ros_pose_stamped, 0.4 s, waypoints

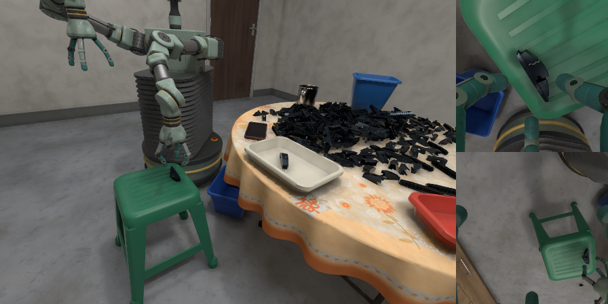R 471 -171 775, 0 0 -100, 0 100 0, 142, tips 0 -82 147, 71 41 147, -71 41 147. L 594 221 473, 0 0 -100, 71 -70 0, 60, tips 0 38 147, 32 -19 146, -33 -19 146. Camera 1227 538 900, -86 -15 -48, -21 98 5
right_pose: {position: {x: 0.4706, y: -0.1709, z: 0.7751}, orientation: {x: 0.000, y: -1.000, z: 0.000, w: 0.001}}
right_gripper: {position: 0.1421}
right_thumb: {thumb_x: 0.0000, thumb_y: -0.0818, thumb_z: 0.1467}
right_index: {index_x: 0.0707, index_y: 0.0408, index_z: 0.1467}
right_middle: {middle_x: -0.0707, middle_y: 0.0408, middle_z: 0.1467}
left_pose: {position: {x: 0.5937, y: 0.2208, z: 0.4727}, orientation: {x: 0.923, y: 0.385, z: -0.002, w: 0.001}}
left_gripper: {position: 0.0596}
left_thumb: {thumb_x: 0.0000, thumb_y: 0.0380, thumb_z: 0.1471}
left_index: {index_x: 0.0325, index_y: -0.0190, index_z: 0.1464}
left_middle: {middle_x: -0.0325, middle_y: -0.0191, middle_z: 0.1465}

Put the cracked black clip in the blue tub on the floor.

right_pose: {position: {x: 0.4709, y: -0.1709, z: 0.7744}, orientation: {x: 0.000, y: -1.000, z: 0.000, w: 0.001}}
left_pose: {position: {x: 0.5949, y: 0.2181, z: 0.4146}, orientation: {x: 0.923, y: 0.385, z: 0.001, w: -0.002}}
left_gripper: {position: 0.0594}
left_index: {index_x: 0.0323, index_y: -0.0193, index_z: 0.1464}
left_middle: {middle_x: -0.0327, middle_y: -0.0192, middle_z: 0.1465}
